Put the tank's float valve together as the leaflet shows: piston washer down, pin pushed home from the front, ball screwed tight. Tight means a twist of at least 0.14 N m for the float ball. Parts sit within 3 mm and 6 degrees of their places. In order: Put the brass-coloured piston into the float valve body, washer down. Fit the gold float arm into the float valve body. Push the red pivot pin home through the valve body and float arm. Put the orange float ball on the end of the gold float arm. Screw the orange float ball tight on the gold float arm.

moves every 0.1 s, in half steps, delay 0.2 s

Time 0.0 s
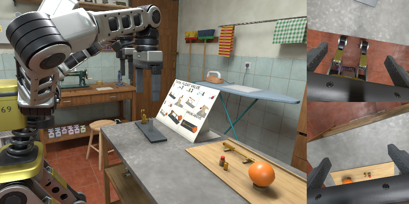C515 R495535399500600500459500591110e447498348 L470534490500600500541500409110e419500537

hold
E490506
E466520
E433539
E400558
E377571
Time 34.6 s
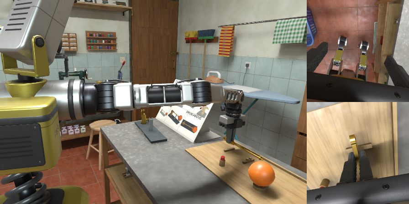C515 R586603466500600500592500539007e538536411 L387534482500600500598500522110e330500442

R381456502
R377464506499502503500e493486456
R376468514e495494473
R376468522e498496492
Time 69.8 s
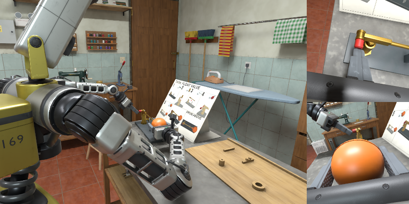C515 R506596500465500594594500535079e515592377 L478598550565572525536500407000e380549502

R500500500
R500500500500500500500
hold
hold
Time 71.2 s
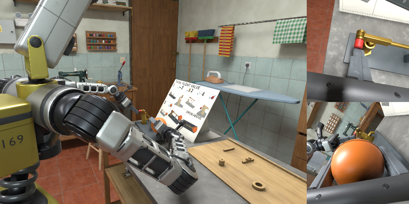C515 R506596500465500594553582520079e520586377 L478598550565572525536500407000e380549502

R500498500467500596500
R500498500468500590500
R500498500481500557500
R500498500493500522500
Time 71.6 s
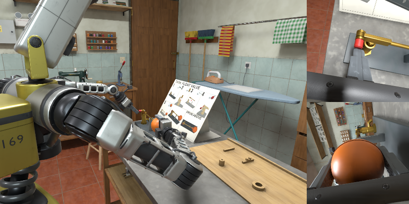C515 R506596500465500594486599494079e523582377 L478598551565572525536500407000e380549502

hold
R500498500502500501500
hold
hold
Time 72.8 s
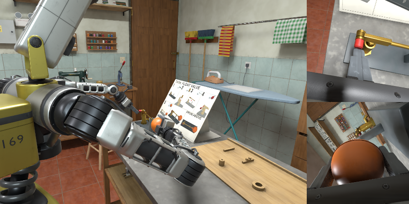C515 R506595500465501594470595488079e524581378 L478598551565572525536500407000e380549502

R502498497
R503498492
R504500491
R502500501
hold
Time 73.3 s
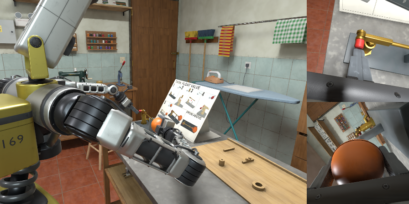C515 R506595499464501593470595488079e524581377 L478598551565572525536500407000e380549502

hold
hold
hold
hold
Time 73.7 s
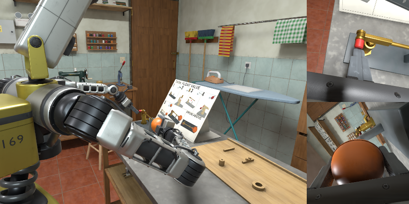C515 R506595500464501593470595488079e524582377 L478598550565572525536500407000e380549502

R501498498500500500514
R501498498500502500509
hold
R497502501502500501500
R499500502504500491500
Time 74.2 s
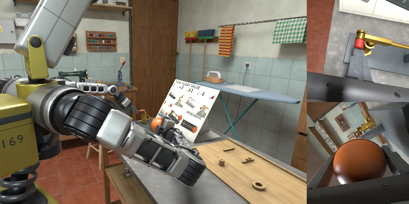C515 R506595499465501594470595488088e524581377 L478598550565572525536500407000e380549502

R500502500518500452500
R500502500532500413500
R500502500537500395500
R499500502540500392500
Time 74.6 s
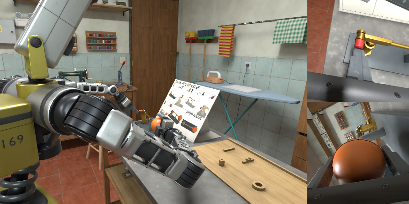C515 R506595499465500594492600497088e523583377 L478598550565572525536500407000e380549502

R500500500540500392500
R500502500539500393500
R500498500539500393500
R499500502539500393500
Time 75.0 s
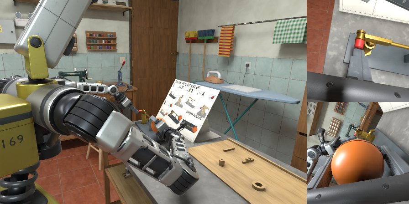C515 R506595499465500594572564526088e518589376 L478598550565572525536500407000e380549502

R499500502539500393500
R500500500539498393500
R500500500540498392500
R500502500537500402490
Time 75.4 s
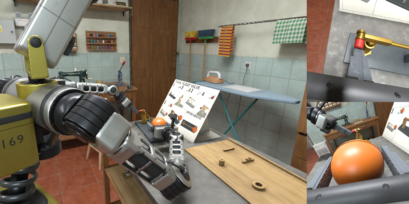C515 R506595500465500594593486535088e513593377 L478598550565572525536500407000e380549502

R499500502523500441500
hold
R500500500501500498497
R500500500495500511500
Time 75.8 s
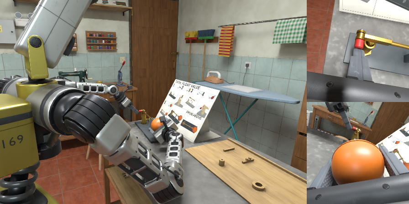C515 R506595500465500594575440528079e510596378 L478598550565572525536500407000e380549502

R500498500482500548500
R500500500468500587500e525480495
R500500500463500605500
R500500500460500608500
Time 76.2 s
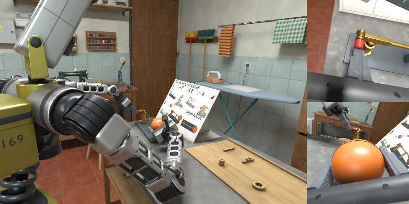C515 R506595500465500594590472534079e513594377 L478598550565572525536500407000e380549502

R500500500460500608500
R500500500460500608500
R500500500460500608500
R501500498461500607500
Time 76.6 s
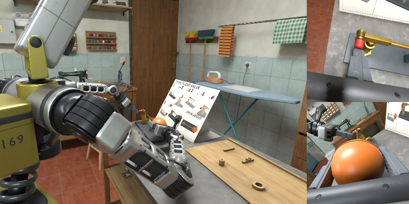C515 R506595500465500594584544531079e516591377 L478598550565572525536500407000e380549502

R500498500461500607500
R500498500460500608500
R500498500460500608500
R500498500465500597509
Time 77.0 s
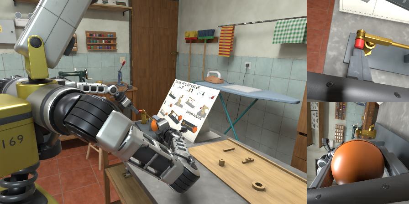C515 R506595500465500594525596509079e520587377 L478598551565572525536500407000e380549502

R500498500480500559500
hold
hold
R500502500504500491500
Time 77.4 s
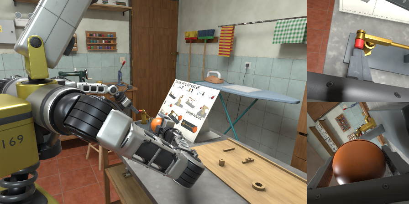C515 R506595500465500594469594488088e523583377 L478598550565572525536500407000e380549502

R500500500518500452500
R498500499531500412500
R498500499537500395500
R500500500540498392500
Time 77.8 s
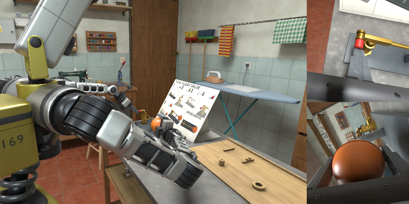C515 R506595500465500594492600497088e522584377 L478598550565572525536500407000e380549502

R500500500540500392500
R500500500540500392500e484518499
R500502500539500393500
R502500501539500393500
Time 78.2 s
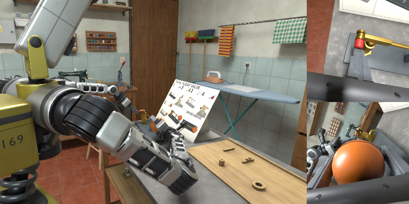C515 R506595500465500594572564527088e518589377 L478598550565572525536500407000e380549502

R500502500539500393500
R500500500541500393500
R500500500541500393500
R500500500535500403489
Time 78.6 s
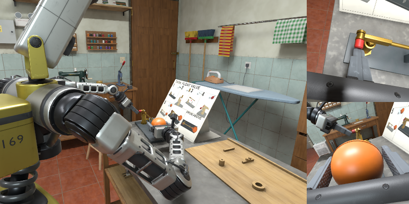C515 R506595500465500594593485534088e513594377 L478598550565572525536500407000e380549502

R500500500520500441500
hold
hold
R500500500496500509500
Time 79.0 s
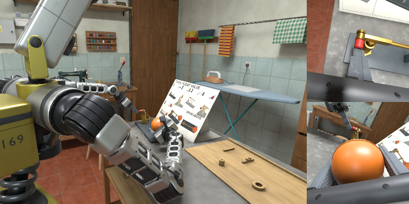C515 R506595500465500594576441528079e510596377 L478598550565572525536500407000e380549502

R500500500482500548500
R500498500468500587500
R499498502463500605500e527478496
R499500502461500607500
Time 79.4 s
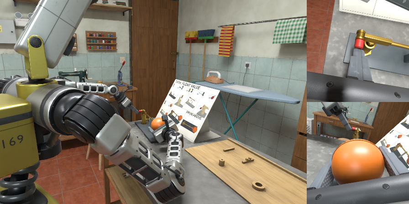C515 R506595500465500594590472533079e512595377 L478598550565572525536500407000e380549502

R500500500460500608500
R500500500460500608500
R500498500460500608500
R500498500461500607500
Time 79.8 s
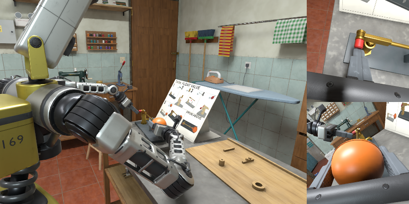C515 R506595500465500594579553529079e517590377 L478598550565572525536500407000e380549502

R498500499461500607500
R498500499462500610500
R500498500462498610500
R500498500465498597500
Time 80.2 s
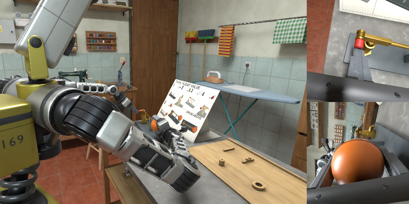C515 R506596500465501594525596509079e520586377 L478598551565572525536500407000e380549502

R500498500480500559500
hold
hold
R500498500500500500509
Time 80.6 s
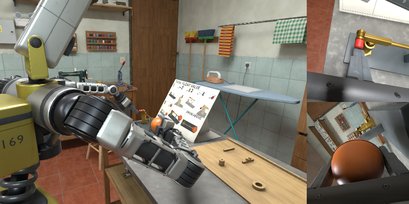C515 R506595500465500594469594488079e523583377 L478598551565572525536500407000e380549502

hold
R500500500501500498500
R500502500512500472500
R500502500526500430500
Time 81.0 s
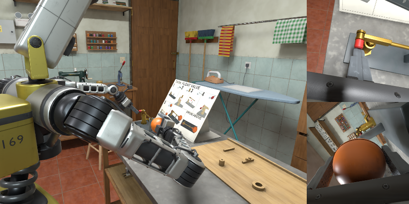C515 R506595500465500594469594488088e523582377 L478598550565572525536500407000e380549502

R500502500536500401500
R500500500540500392500
R500502500540500392500
R500500500539500393500
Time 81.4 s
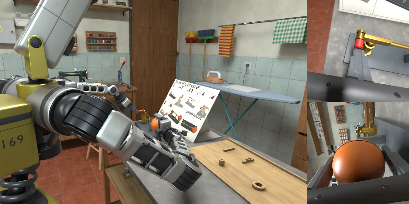C515 R506595500465500594532594512088e520587377 L478598550565572525536500407000e380549502

R502498501539500393500
R500498500540500394500e482518502
R499500502540500394500
R500500500540500392500
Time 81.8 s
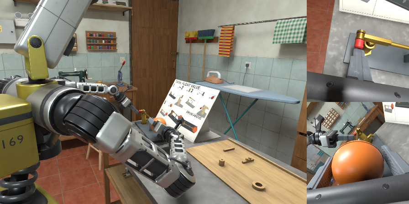C515 R506595500465500594583547531088e517590377 L478598550565572525536500407000e380549502

R500502500540500392500
R498500499539500393489
R497500501529500421500
R500500500513500463500
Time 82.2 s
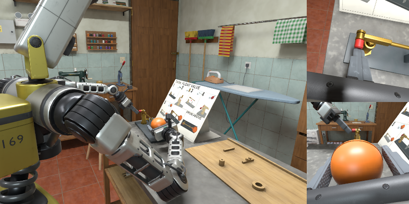C515 R506595500465500594584456531079e511595377 L478598551565572525536500407000e380549502

R500500500492500519500
R500498500474500570500
R499498502464500599500
R499500502461500607500
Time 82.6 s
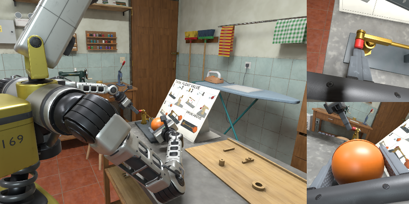C515 R506595500465500594587462532079e512595377 L478598550565572525536500407000e380549502

R500500500460500608500
R500500500460500608500
R502500501460500608500
R500500500460498608500
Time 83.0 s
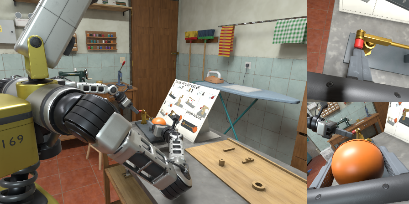C515 R506595500465500594584544531079e516591377 L478598550565572525536500407000e380549502

R500498500461500607500
R500500500461500607500
R500500500460500608500
R500498500461500607509
